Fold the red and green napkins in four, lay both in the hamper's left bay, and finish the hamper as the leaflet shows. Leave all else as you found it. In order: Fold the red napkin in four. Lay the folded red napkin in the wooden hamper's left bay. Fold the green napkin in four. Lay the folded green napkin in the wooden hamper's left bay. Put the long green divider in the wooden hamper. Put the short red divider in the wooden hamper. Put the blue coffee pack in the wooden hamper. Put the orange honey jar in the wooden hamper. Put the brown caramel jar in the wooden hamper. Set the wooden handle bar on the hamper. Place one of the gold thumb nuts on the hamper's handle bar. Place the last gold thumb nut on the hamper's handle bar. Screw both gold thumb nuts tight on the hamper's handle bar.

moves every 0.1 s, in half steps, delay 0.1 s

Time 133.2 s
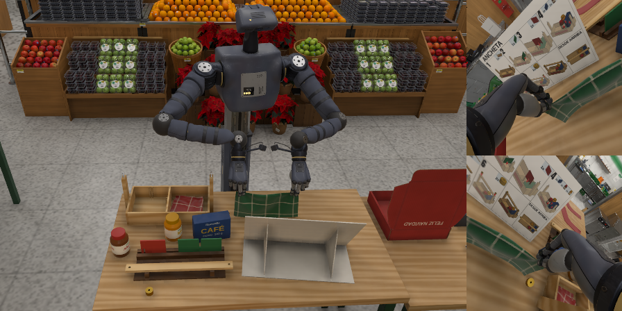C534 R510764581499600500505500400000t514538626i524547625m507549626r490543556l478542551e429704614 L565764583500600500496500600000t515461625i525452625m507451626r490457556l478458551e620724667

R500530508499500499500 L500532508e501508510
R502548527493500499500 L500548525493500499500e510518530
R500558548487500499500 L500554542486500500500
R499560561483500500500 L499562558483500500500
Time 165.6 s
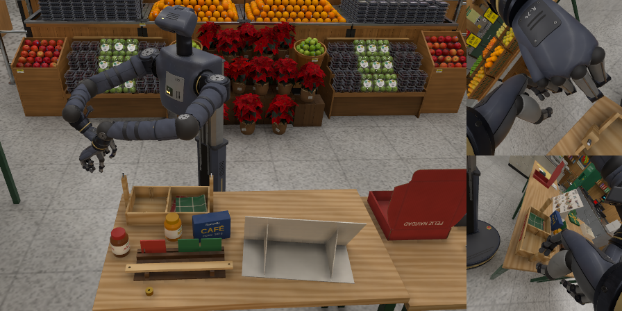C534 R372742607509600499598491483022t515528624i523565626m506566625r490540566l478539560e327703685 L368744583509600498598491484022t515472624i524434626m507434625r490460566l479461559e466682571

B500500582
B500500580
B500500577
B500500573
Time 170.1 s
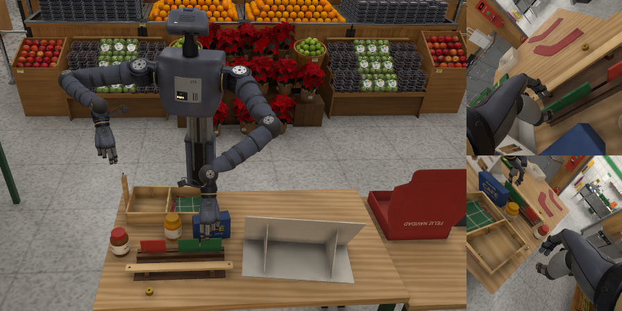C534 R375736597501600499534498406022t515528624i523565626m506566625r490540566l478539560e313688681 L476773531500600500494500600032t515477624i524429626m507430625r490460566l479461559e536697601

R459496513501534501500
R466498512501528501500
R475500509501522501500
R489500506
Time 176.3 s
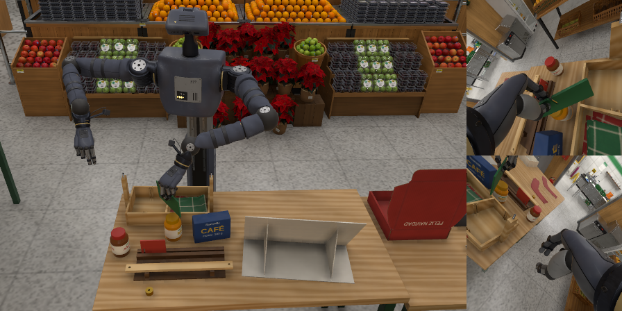C534 R352743604500600500529500404022t515528624i523565626m506566625r490540566l478539560e312679699 L438755563501600500575499566000t515462623i524449625m507448624r490457556l478458551e531685597

L449502546501536501500t507461477e467494490
L448508544500536500500e462498490
L449518546500536500500e460508492
L451524547501536501500e459514493
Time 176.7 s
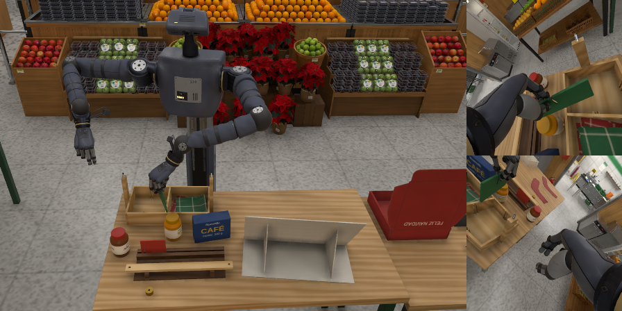C534 R352743604500600500529500404022t515528624i523565626m506566625r490540566l478539560e312679699 L427756573501600500590499544000t515462623i524449625m507448624r490457556l478458551e524685595

L454526547501536501500e460514495
L451526547500536500500e452514495
L451526544500534500500
L456522536500528500500
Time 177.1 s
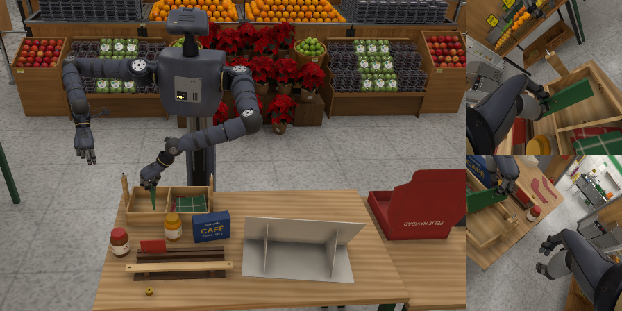C534 R352743604500600500529500404022t515528624i523565626m506566625r490540566l478539560e312679699 L416761583501600500598499518000t515462623i524449625m507448624r490457556l478458551e515688594

L469514526499520501500
L485508516
L497502506501504501500
hold
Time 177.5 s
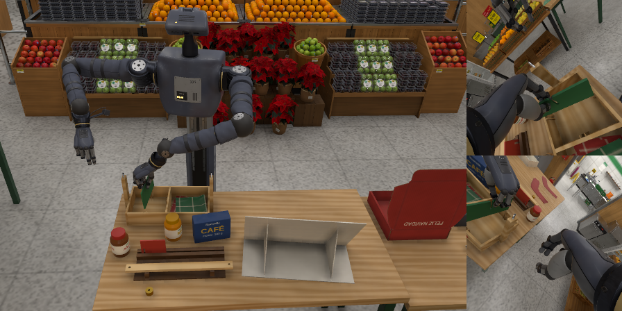C534 R352743604500600500529500404022t515528624i523565626m506566625r490540566l478539560e312679699 L409765588500600499600500503000t515462623i524449625m507448624r490457556l478458551e508691594

L501498499
hold
hold
L500500500
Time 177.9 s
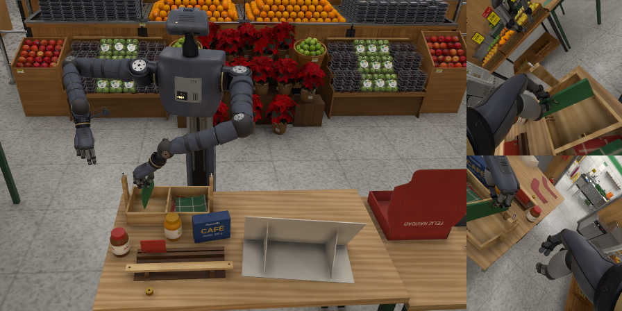C534 R352743604500600500529500404022t515528624i523565626m506566625r490540566l478539560e312679699 L409764588500600500600500502000t515462623i524449625m507448624r490457556l478458551e508692594

L500502500499498501500
L501510501500488508500
L501516501503480514500
L500512503503486511500
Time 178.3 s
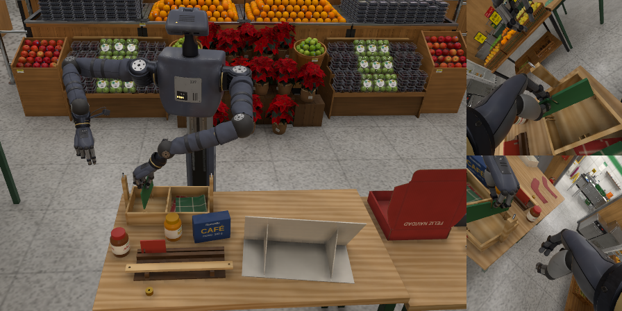C534 R352743604500600500529500404022t515528624i523565626m506566625r490540566l478539560e312679699 L409765588498600500600502506000t515462623i524449625m507448624r490457556l478458551e509692594

L501504501
hold
hold
L499500501t508461478i493522488
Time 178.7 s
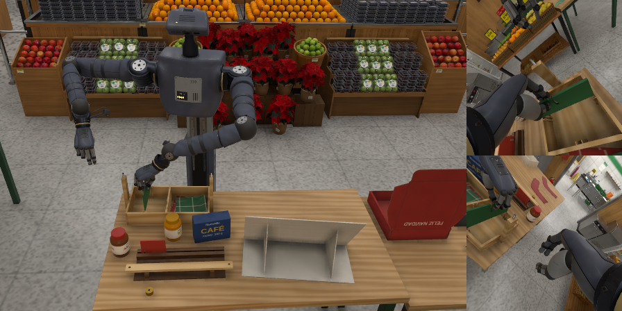C534 R352743604500600500529500404022t515528624i523565626m506566625r490540566l478539560e312679699 L409767589493600501599507512000t515462623i524449625m507448624r490457556l478458551e511695595

hold
hold
L501504501
L501508501
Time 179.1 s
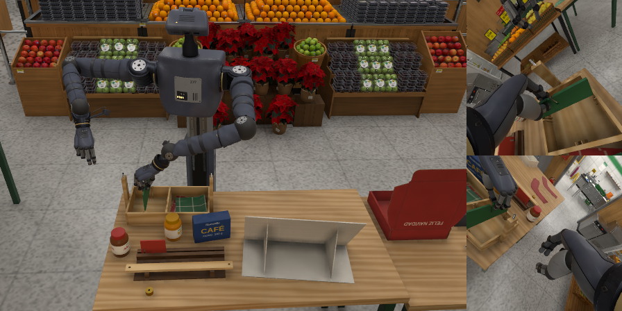C534 R352743604500600500529500404022t515528624i523565626m506566625r490540566l478539560e312679699 L409767589493600501599507512000t515462623i524449625m507448624r490457556l478458551e511695595

L501512501e497502500
L500514500e497502500
L500510500500498500500e499506501
L500508500e499504501
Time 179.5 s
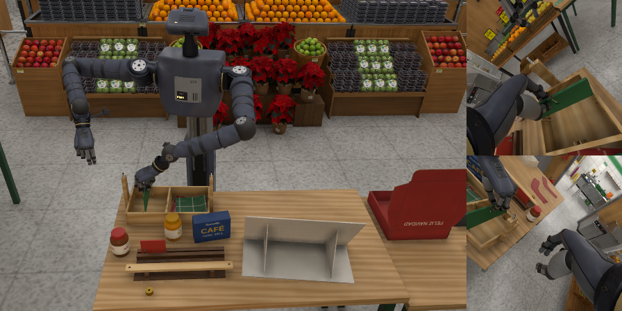C534 R352743604500600500529500404022t515528624i523565626m506566625r490540566l478539560e312679699 L409769589493600500599507512000t515462623i524449625m507448624r490457556l478458551e511696595

hold
hold
hold
L501512501
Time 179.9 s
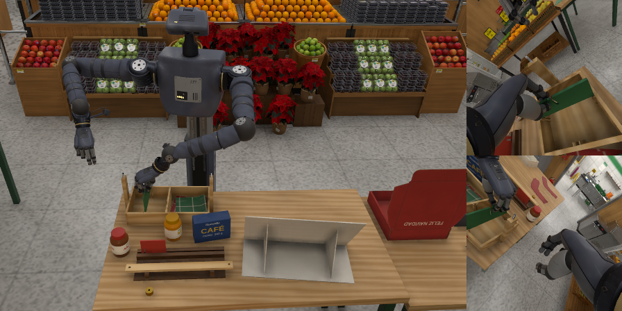C534 R352743604500600500529500404022t515528624i523565626m506566625r490540566l478539560e312678699 L409771589493600501599507513000t515462623i524449625m507447624r490457556l478458551e511696595

L501524501
L500540500
L500548500
L500548500
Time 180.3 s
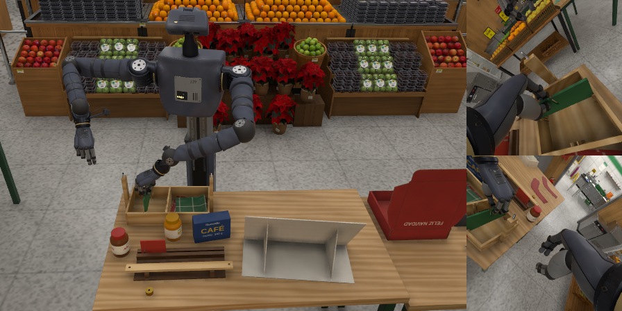C534 R352743604500600500529500404022t515528624i523565626m506566625r490540566l478539560e312678699 L409775589493600500599507513000t515462623i524449625m507447624r490457556l478458551e510699596

L500540500
L501528501
L501518501
hold
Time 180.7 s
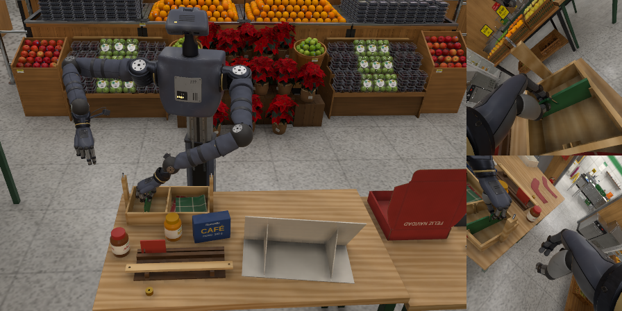C534 R352743604500600500529500404022t515528624i523565626m506566625r490540566l478539560e312678699 L409784589493600501599507513000t515462623i523449625m507447624r490457556l478458551e508705597

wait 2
Lt506470485i495517491m498514492
Lt502489497i498506498m499505498
Lt500501500i500499500m500499500
Lt500502500i499498500m501498500
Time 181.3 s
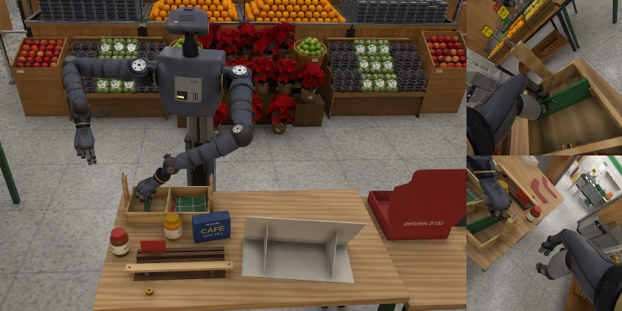C534 R352743604500600500529500404022t515528624i523565626m506566625r490540566l478539560e312678699 L409784589492600500599508513000t515462624i524449625m506447625r490457556l478458551e508705597

Lt500503500i500497500m501497500
Lt500503500i500496500m500496500
Lt501511500i500484500m500488500r500502504l500501504
Lt501509500i500487500r500501503l500501503
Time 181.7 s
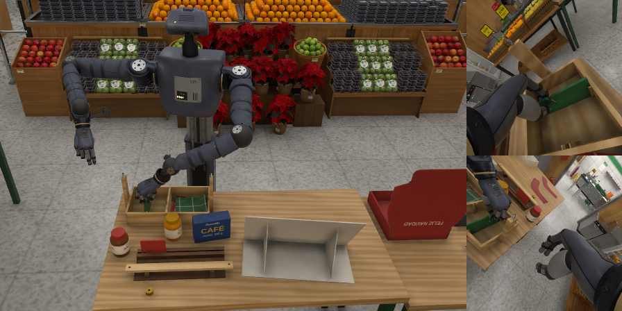C534 R352743604500600500529500404022t515528624i523565626m506566625r490540566l478539560e312679699 L409785589493600500599507513006t514466624i524446626m507444625r490457556l478458551e508705597

Lt500506501r500502507l501502506
Lm499497501r500500504l500500503
Lr500500504l500499503
Lt500499500r500500502l500500502
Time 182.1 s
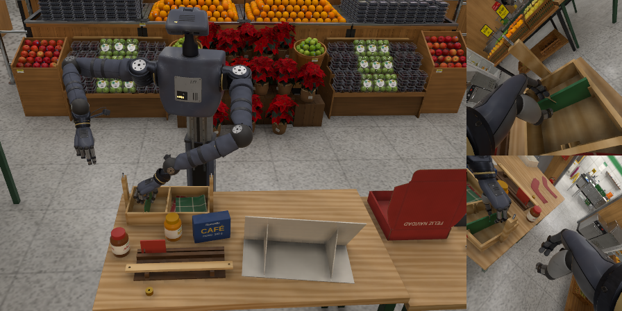C534 R352743604500600500529500404022t515528624i523565626m506566625r490540566l478539560e312678699 L409785589493600500599507513026t515474625i524433626m507433625r490459562l478460556e508705597

L501498499r500500502
L501492499
L501486499r500500502l501500501
L500470500r500501501l501500501
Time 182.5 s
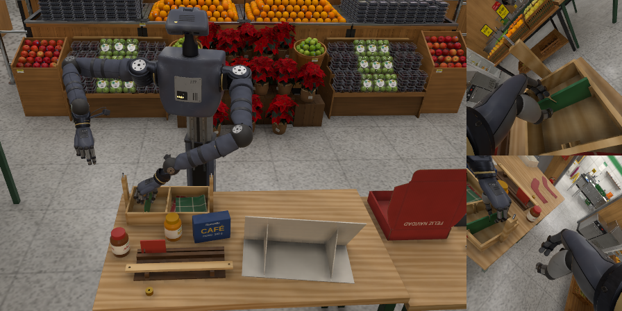C534 R352743604500600500529500404022t515528624i523565626m506566625r490540566l478539560e312678699 L409784589493600500599507513026t515474625i524433626m506433626r490459564l478460558e508705597

L501458501r500501501e508472491
L500452500l500501501e507466490
L500458503
L499474501
